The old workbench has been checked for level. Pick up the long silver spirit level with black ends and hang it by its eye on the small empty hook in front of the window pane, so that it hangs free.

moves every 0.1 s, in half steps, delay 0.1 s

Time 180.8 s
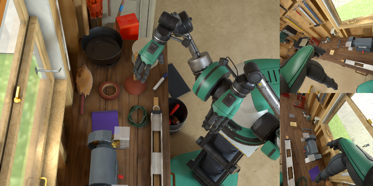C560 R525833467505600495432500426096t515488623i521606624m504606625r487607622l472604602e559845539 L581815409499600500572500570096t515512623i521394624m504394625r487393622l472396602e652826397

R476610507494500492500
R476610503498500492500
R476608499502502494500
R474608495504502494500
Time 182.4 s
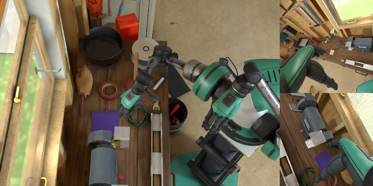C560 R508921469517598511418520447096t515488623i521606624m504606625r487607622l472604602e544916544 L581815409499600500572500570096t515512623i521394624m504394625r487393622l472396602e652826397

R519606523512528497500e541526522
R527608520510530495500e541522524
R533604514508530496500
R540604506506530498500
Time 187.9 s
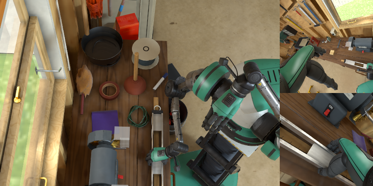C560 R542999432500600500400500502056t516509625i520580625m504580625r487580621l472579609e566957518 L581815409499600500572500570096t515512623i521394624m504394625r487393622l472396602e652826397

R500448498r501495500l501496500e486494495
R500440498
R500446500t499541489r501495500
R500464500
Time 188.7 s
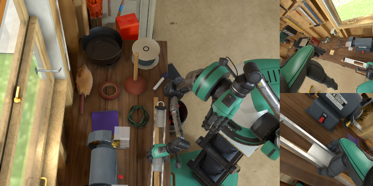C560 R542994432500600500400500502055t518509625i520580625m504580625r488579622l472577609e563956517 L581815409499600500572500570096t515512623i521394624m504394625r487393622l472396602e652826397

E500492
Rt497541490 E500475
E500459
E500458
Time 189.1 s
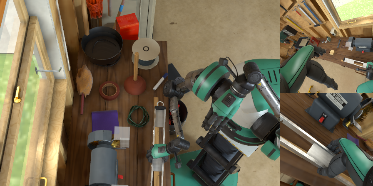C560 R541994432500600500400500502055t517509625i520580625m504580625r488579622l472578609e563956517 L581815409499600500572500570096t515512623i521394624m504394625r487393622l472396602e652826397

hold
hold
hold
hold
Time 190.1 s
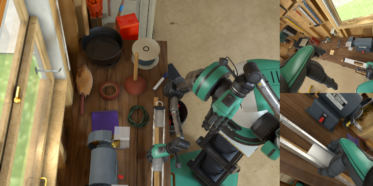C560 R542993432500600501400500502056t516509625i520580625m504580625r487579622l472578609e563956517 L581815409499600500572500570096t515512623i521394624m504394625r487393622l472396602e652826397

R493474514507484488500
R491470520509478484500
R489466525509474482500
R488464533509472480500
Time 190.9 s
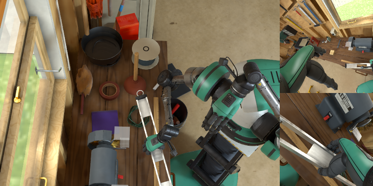C560 R539983442519597514406522474056t515509625i520580625m504580625r487579622l472578609e555946527 L581815409499600500572500570096t515512623i521394624m504394625r487393622l472396602e652826397

R490470574513472477500
R485468585517474479500
R479466595521476483500
R467464594523476491500
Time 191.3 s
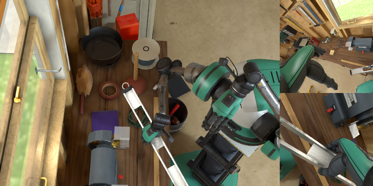C560 R537976459531590529419541458056t515509625i521580625m504580625r487580622l473579609e552934539 L581815409499600500572500570096t515512623i521394624m504394625r487393622l472396602e652826397

R457460590524476501500
R446452577523476511500
R438446567523476517500
R435440550521476523500
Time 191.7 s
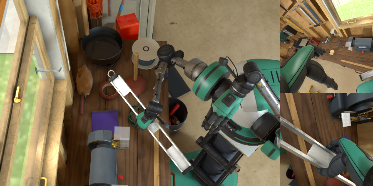C560 R529968477525584547428549451056t515509625i522580625m504580625r487580622l473579609e553922549 L581815409499600500572500570096t515512623i521394624m504394625r487393622l472396602e652826397

R434436538518478527500
R437434524516478529500
R439432517514478529500
R443432509512476531500
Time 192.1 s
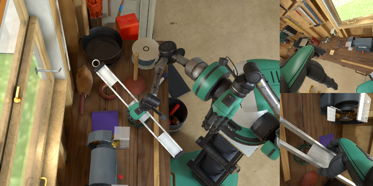C560 R516958486506581559428544446056t515509625i522580625m504580625r487580622l473579609e554918551 L581815409499600500572500570096t515512623i521394624m504394625r487393622l472396602e652826397

R446430503510476531500
R450430495508474531500
R452428491506474528500
R457430488504474528500
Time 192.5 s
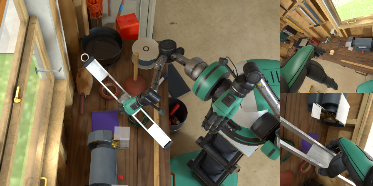C560 R502942487475573564431532436056t515509625i522580625m504580625r487580622l473579609e553915551 L581815409499600500572500570096t515512623i521394624m504394625r487393622l472396602e652826397

R459432484505472526500e500490506
R463436482505470526500t499541490r500494499l500496501
R467438480505468524500
R471442478503468522500
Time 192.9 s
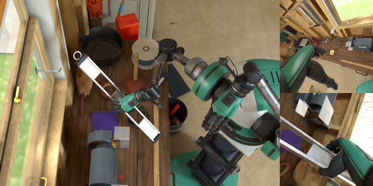C560 R492929484450564559439523424056t515509625i522580625m504580625r487580622l473579609e552914552 L581815409499600500572500570096t515512623i521394624m504394625r487393622l472396602e652826397

R475448479503466518500l500498500
R479454481503466516500
R483460481501464514500
R487466481499464514500
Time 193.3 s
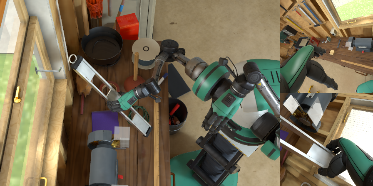C560 R487919480432556547454518413056t515509625i522580625m504580625r487579622l473579609e554916552 L581815409499600500572500570096t515512623i521394624m504394625r487393622l472396602e652826397

R491470483499464514500
R495472488499464512500
R497474490497466510500
R498476492495472510500
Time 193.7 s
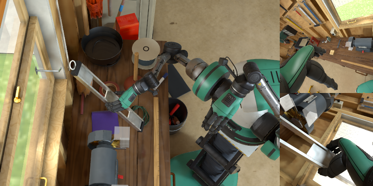C560 R483912475416547525479514403056t515509625i522580625m504580625r487579622l473579609e559922553 L581815409499600500572500570096t515512623i521394624m504394625r487393622l472396602e652826397

R498480494495476510500
R500484494498480508500
R502486494500484504500
R502488494500490502500
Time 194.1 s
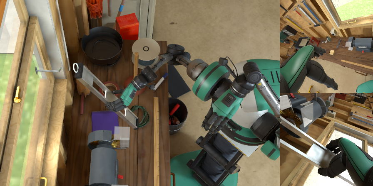C560 R482908473410542508496511401056t515509625i522580625m504580625r487579622l473579609e563926553 L581815409499600500572500570096t515512623i521394624m504394625r487393622l472396602e652826397

R502490494500494502500
hold
R502496498500498500500t500541490i498478495l499497500
Re502494506
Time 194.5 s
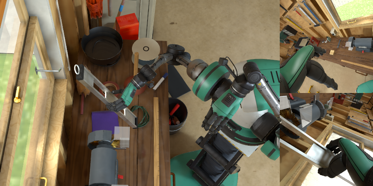C560 R482907472409541503501511401056t515509625i522580625m504580625r487579622l473579609e563926553 L581815409499600500572500570096t515512623i521394624m504394625r487393622l472396602e652826397

hold
hold
R494496502
R482498501
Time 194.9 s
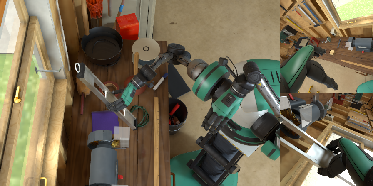C560 R482907472409541503502511401056t516509625i521580625m504579625r487579621l472578609e563925554 L581815409499600500572500570096t515512623i521394624m504394625r487393622l472396602e652826397

R468498500498500498500
R458498498498500496500
R456500498498500496500
R462502498498498496500
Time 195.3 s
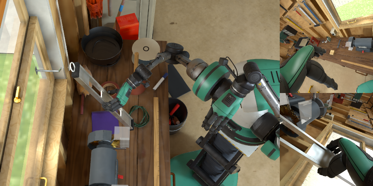C560 R476907472410543503502510401055t516509625i521580625m504579625r487579621l472578609e560923553 L581815409499600500572501570096t515512623i521394624m504394625r487393622l472396602e652826397

R470500500t497541490r501495499l500497500
R478502501
R486508499
R490514499
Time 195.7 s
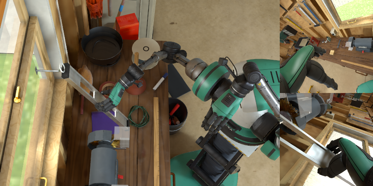C560 R469908472410545501503509400056t516509625i521580625m504579625r487579621l472577609e557920552 L581815409499600500572500570096t515512623i521394624m504394625r487393622l472396602e652826397

R486518499500500502500
R478520501500500506500
R462526500501500512500
R448530501501500518500
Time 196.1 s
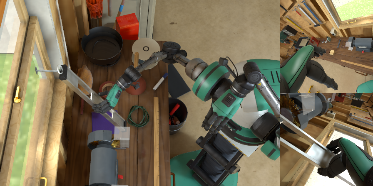C560 R465912472410543501503509400055t516509625i521580625m504579625r487579621l472577609e557920552 L581815409499600500572500570096t515512623i521394624m504394625r487393622l472396602e652826397

R436530500501500522500
R430528500499500526500
R426524498498500528500
R426518496498500528500
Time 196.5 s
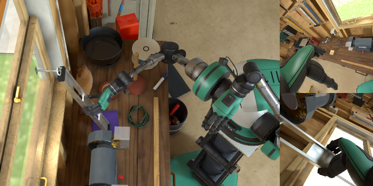C560 R452918472405530502501510400056t516509625i521580625m504579625r487579621l472577609e555919551 L581815409499600500572501570096t515512623i521394624m504394625r487393622l472396602e652826397

R434512492499500524500t496541490l501497500
R443508489497500522500
R455504485495500518500
R467502484495498514500
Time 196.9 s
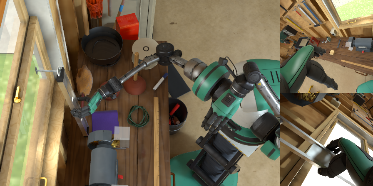C560 R439921471401515502499509400056t516509625i521580625m504579625r487579621l473577609e549918547 L581815409499600500572501570096t515512623i521394624m504394625r487393622l472396602e652826397

R479498485495498510500
R489496487496500506500
R496496492
hold
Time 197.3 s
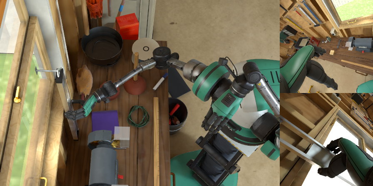C560 R431922468400506502499506400056t516509625i521580625m504579625r488579621l473578609e546920543 L581815409499600500572500570096t515512623i521394624m504394625r487393622l472396602e652826397

hold
hold
hold
R502494500
R504492500
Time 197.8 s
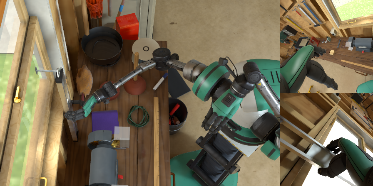C560 R431922468400506502499505400056t516509625i521580625m504579625r488579621l473577609e546921542 L581815409499600500572500570096t515512623i521394624m504394625r487393622l472396602e652826397

hold
hold
hold
R500498500
R496500500500498500500
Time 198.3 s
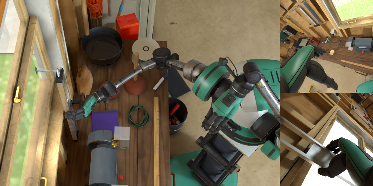C560 R431922468400506502499505400056t516509625i521580625m504579625r488579621l473577609e546921542 L581815409499600500572500570096t515512623i521394624m504394625r487393622l472396602e652826397

R496502500
R498502498500498502500t497531494i500483497m501491498r500497500l499498500
Rt498511500i500494500m500497500r500499500l500499500
R502498500t500499500i500501500m500501500r500501500l500501500
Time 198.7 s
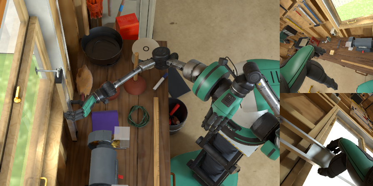C560 R430923468400506501500505400056t516509625i521580625m504579625r487579621l473578609e545919542 L581815409499600500572500570096t515512623i521394624m504394625r487393622l472396602e652826397

Ri500502500l500502500
Rt500499500i500502500m500502500r500502500l500502500
Rt499499500i500502500m500503500r500503500l500503500
Rt499495499i500505500m500506500r500506500l500507500
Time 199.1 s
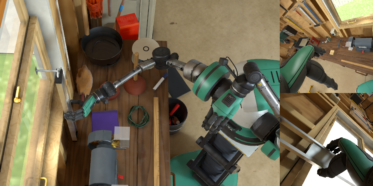C560 R431922468400505500500505400061t516506625i521582625m504581625r487580621l473579609e545919542 L581815409499600500572501570096t515512623i521394624m504394625r487393622l472396602e652826397

Rt499493499i500510500m500510500r500511500l500510500
Rt500490500i500514500m500514500r500514500l500512498
Ri500511500m500511500r500512500l499512496
hold
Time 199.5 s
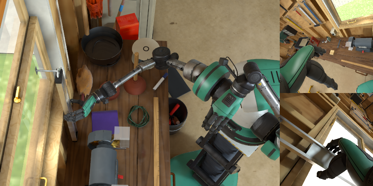C560 R431923468400505500500505400079t515498624i521593626m504592625r487592622l473591608e545919542 L581815409499600500572501570096t515512623i521394624m504394625r487393622l472396602e652826397

hold
hold
R510500499t500501500
R524498497
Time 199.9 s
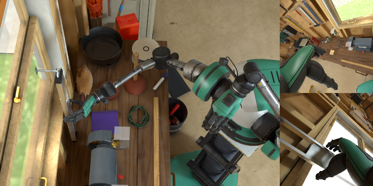C560 R431923468400505501500505400089t515494624i521598625m504598625r487599621l472599605e545919542 L581815409499600500572501570096t515512623i521394624m504394625r487393622l472396602e652826397

R548496499
R568494500
R584490501
R590484501
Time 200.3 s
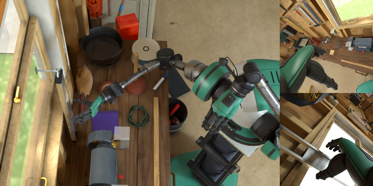C560 R441922467400505500500505400088t516495624i521598625m504598625r487599621l472599605e551925545 L581815409499600500572500570096t515512623i521394624m504394625r487393622l472396602e652826397

R580480501
R564482500
R544486498
R528492498
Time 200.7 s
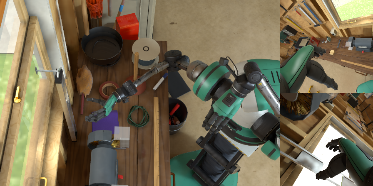C560 R455919467400505500500505400088t516495624i521598625m504598625r487599621l472599605e562932548 L581815409499600500572500570096t515512623i521394624m504394625r487393622l472396602e652826397

R512496499
R504498500
hold
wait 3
R500500498
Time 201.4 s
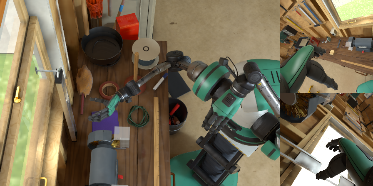C560 R459918467400505501500505400088t516495624i521598625m504598625r487599621l472599605e564934549 L581815409499600500572501570096t515512623i521394624m504394625r487393622l472396602e652826397

R498502498
hold
hold
hold
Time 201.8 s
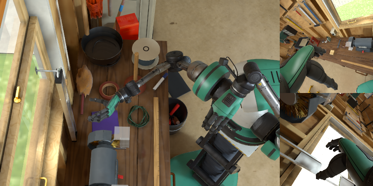C560 R459919467400505501500505400088t516495624i521598625m504598625r487599621l472599605e564934548 L581815409499600500572501570096t515512623i521394624m504394625r487393622l472396602e652826397

hold
hold
hold
hold
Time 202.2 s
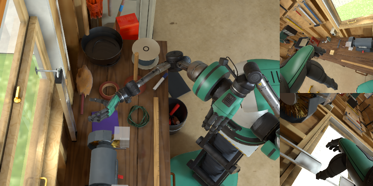C560 R459919467400505501500505400088t516495624i521598625m504598625r487599621l472599605e564934548 L581815409499600500572501570096t515512623i521394624m504394625r487393622l472396602e652826397

hold
hold
hold
hold
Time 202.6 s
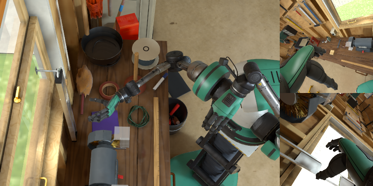C560 R459919467400505501500505400088t516495624i521598625m504598625r487599621l472599605e564934548 L581815409499600500572501570096t515512623i521394624m504394625r487393622l472396602e652826397

done
